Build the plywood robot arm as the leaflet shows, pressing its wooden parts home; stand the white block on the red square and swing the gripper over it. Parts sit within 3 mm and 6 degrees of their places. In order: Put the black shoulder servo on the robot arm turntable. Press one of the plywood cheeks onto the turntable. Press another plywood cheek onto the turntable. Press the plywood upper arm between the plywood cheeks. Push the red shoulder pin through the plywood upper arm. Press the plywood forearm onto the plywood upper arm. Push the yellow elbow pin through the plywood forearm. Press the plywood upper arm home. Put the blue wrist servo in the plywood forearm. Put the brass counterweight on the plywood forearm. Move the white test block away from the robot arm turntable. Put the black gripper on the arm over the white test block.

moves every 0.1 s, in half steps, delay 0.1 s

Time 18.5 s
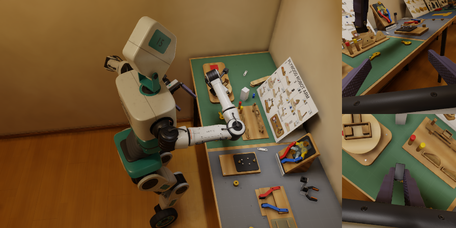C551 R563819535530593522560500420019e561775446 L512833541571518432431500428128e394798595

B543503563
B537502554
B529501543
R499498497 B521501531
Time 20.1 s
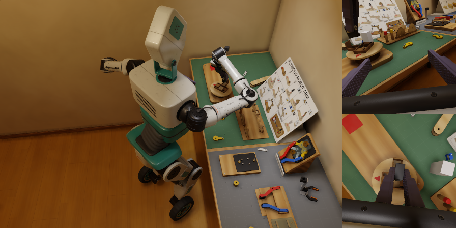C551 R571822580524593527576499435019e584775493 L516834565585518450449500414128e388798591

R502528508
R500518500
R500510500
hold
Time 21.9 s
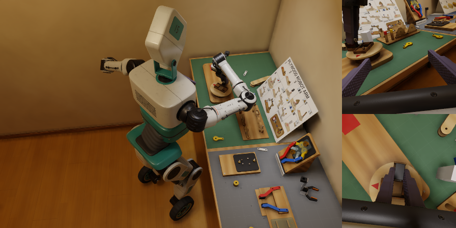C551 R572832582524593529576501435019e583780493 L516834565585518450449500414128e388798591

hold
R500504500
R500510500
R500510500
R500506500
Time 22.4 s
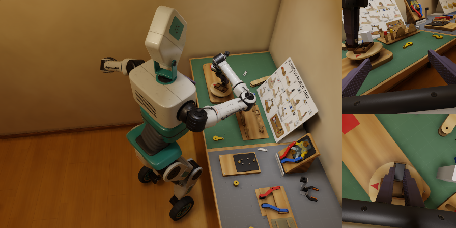C551 R572833582524593529576501435019e583781493 L516834565585518450449500414128e388798591

hold
R500502500
hold
hold
R500502500500500500515
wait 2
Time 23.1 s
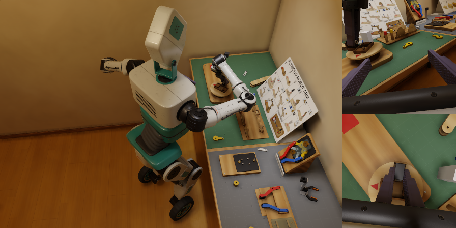C551 R572834582524593529576501435019e583781493 L516834565585518450449500414128e388798591

hold
R499492497
R495476492
R495460478499498502500
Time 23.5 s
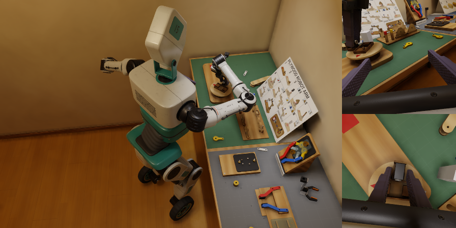C551 R572834582524593529576501435034e583781493 L516834565585518450449500414128e388798591

R500448458496496502500
R518458433493494503500
R538486408491490504500
R549508394488488504490
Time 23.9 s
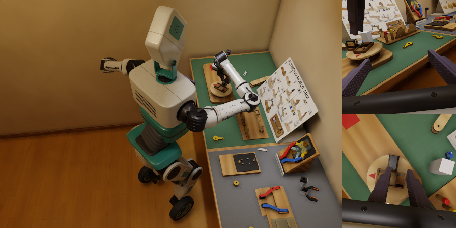C551 R573824573522593528578501437034e588777487 L516834565585518450449500414128e388798591

R552516389487486506500
R550516390487482506500
R548512389489478507500
R546508387490474505500
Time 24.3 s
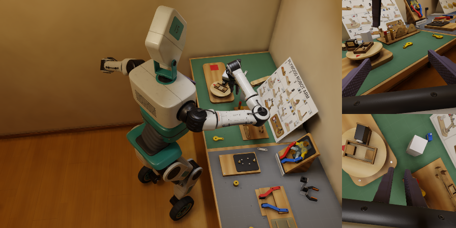C551 R584826549516596522585499447024e594778464 L516834565585518450449500414128e388798591

R543502385490470505500
R537498384491468506500
R529494384492466505500
R519490382494462501500
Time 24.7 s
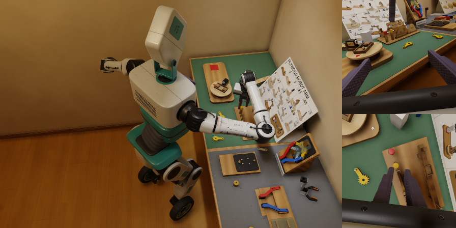C551 R593827524507598519594500467024e594776438 L516834565585518450449500414128e388798591

R510486381496458502500
R500490394497460501500
R493500416497466501500
R492512445499476502500
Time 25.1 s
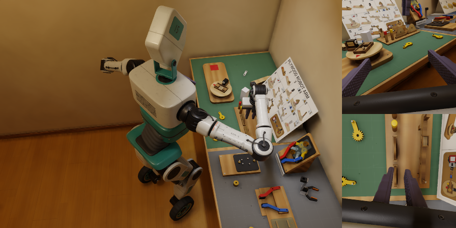C551 R596824499501598518600500496024e585771413 L516834565585518450449500414128e388798591

R496518476500488500500
R498516492
R501508498
R500502500499500502500
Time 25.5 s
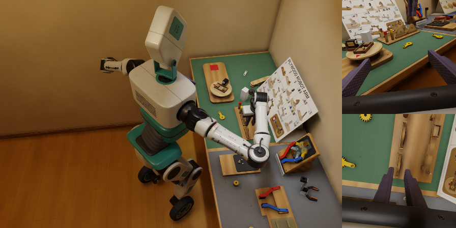C551 R594827491499598518600500508024e580769406 L516834565585518450449500414128e388798591

hold
hold
R500522504
R500542507
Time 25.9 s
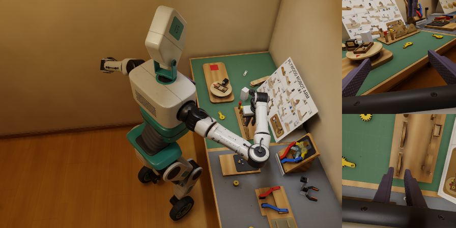C551 R594828491498598518600500508024e580769406 L516834565585518450449500414128e388798591

R500548507
R499544506
R499532506
R500520504
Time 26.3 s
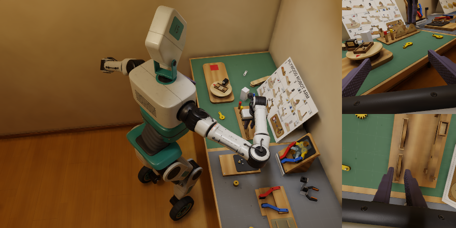C551 R594837493498598517600501508024e581772407 L516834565585518450449500414128e388798591

R499510502
hold
hold
R500500500500500500476
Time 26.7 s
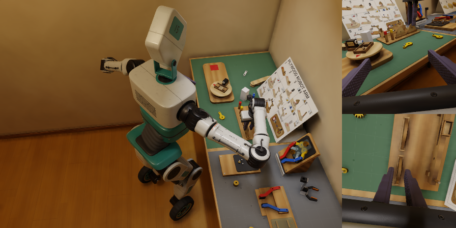C551 R594840493498598517600500508024e581772408 L516834565585518450449500414128e388798591

hold
hold
hold
hold
hold
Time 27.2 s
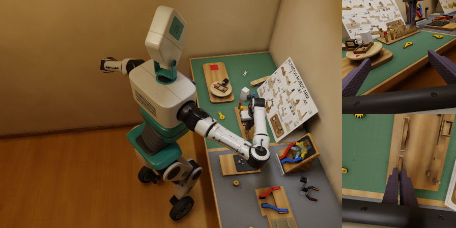C551 R594840493498598517600500508005e581772408 L516834565585518450449500414128e388798591

R500498500
R500488500
R500478500
R500470500
R501466498
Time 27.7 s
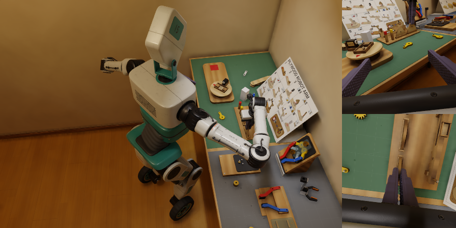C551 R594838493498598518600500508005e581772408 L516834565585518450449500414128e388798591

R500472500
R500482500
R502490501
hold
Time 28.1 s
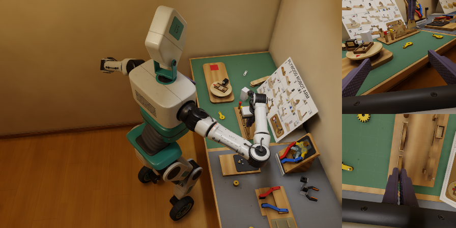C551 R594832493498598517600500508005e581771408 L516834565585518450449500414128e388798591

hold
hold
R489476510498494503500
R475452525496488507500
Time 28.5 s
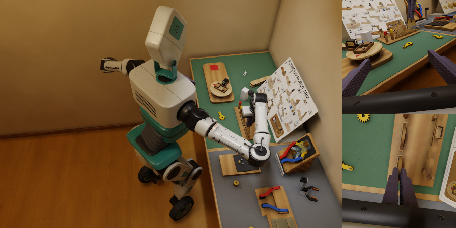C551 R594831493498598517600501509005e581771408 L516834565585518450449500414128e388798591

R453452553493474512500e544502570
R433466578489462517500e556510607
R432474594492456514500
R440480601495456509500
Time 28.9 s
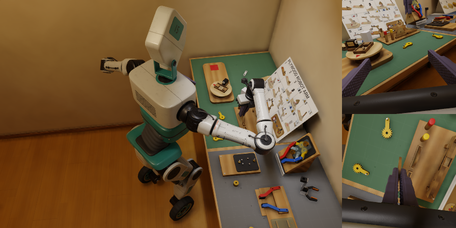C551 R583821507485598509595511531005e590772424 L516833565585518450449500414128e388798591

R448484607498460503500
R454486613502464501500
R463488616506468499500e500486622
R474490618508472495500e492468608
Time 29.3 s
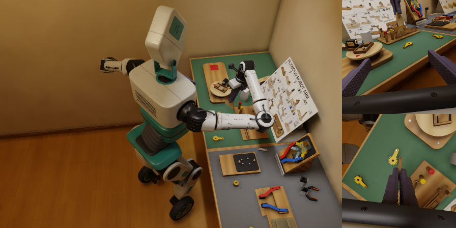C551 R571818531480598502581515557005e596774455 L516834565585518450449500414128e388798591

R485492623510478495500e483468603
R495496626513482494500
R501502628515484495500
R502510621516488493500
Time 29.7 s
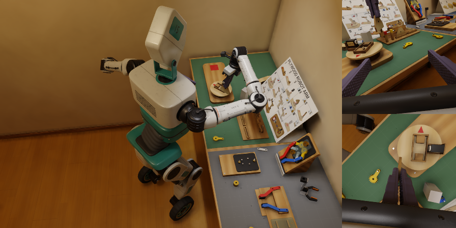C551 R568816558483598505570508571005e592768479 L516834565585518450449500414128e388798591

R501520597513492494500
R500528568510494495500
R503532537507496497500
R504530512
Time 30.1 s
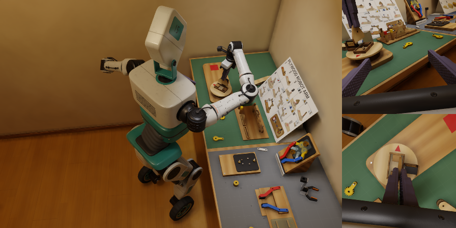C551 R568821577486598511565501576005e584768495 L516834565585518450449500414128e388798591

R502520501
R503510499
hold
R500502500
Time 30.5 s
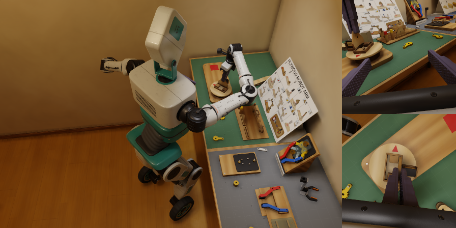C551 R568825577486598512565500576005e584770495 L516834565585518450449500414128e388798591

hold
hold
R498502499501500498500
hold
R498504499
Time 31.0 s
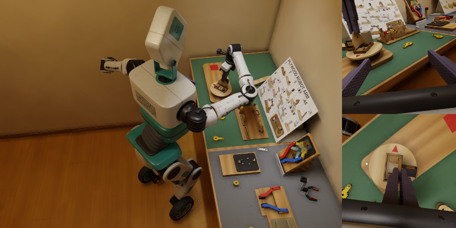C551 R568825577487598512565499576005e584770495 L516834565585518450449500414128e388798591

hold
R500506500
R500506500
R500506500
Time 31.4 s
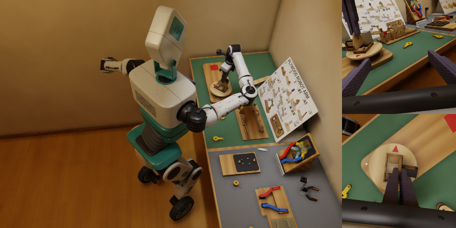C551 R568826577487598512565499576005e584771495 L516834565585518450449500414128e388798591

R500506500
R500506500
hold
hold
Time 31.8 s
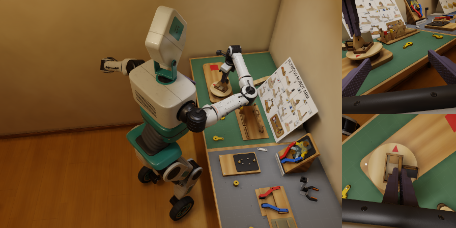C551 R568827577487598512565499576005e584771495 L516834565585518450449500414128e388798591

hold
R500504500
R500508500
R500510500
R500510500
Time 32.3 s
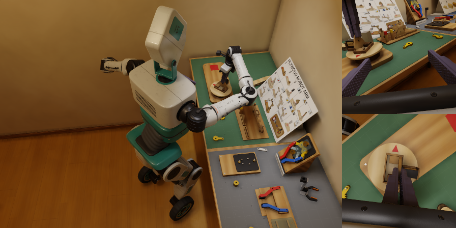C551 R568828577487598512565499576005e584772495 L516834565585518450449500414128e388798591

R500514500
R500520500
R497526501498500499500
R497532501
